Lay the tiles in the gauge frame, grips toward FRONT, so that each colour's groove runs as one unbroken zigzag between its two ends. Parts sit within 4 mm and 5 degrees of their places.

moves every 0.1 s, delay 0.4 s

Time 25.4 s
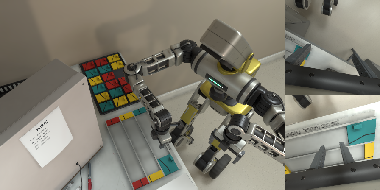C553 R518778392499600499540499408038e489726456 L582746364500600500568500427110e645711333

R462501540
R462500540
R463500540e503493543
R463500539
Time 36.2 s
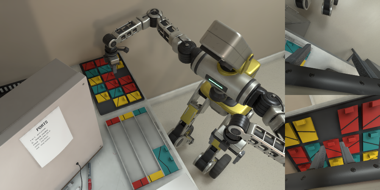C553 R456778512500600499540499409038e517717551 L582746364500600500568500427110e644711333

R497503506
R499501501
hold
hold
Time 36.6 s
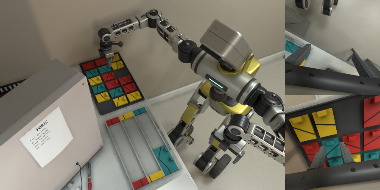C553 R449780524500600499541499409038e516718550 L582746364500600500568500427110e645711333

hold
hold
R500506500
R500511500
R500513500
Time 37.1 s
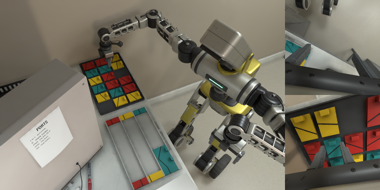C553 R449781525500600499541500409038e516718550 L582746364500600500568500427110e645711333

R500513500
R500510500
R500507500
R500504500
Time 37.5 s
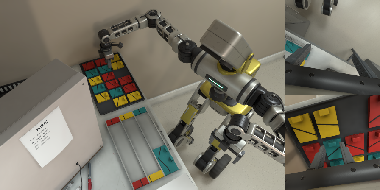C553 R449784525500600499541500409038e516718550 L582746364500600500568500427110e645711333

hold
hold
R500500500500500500462
hold
